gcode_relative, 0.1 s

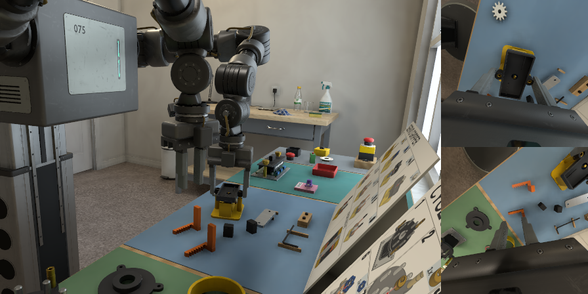R 422 -109 149, 0 0 -100, 46 89 0, 30. L 449 91 60, 0 0 -100, 99 11 0, 75. Base. Camera 654 -676 361, -28 93 -23, 95 30 4

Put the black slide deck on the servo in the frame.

T2 G91 G1 X0.0 Y0.1 Z-1.4 A0.0 B0.0 C0.0 S66.0
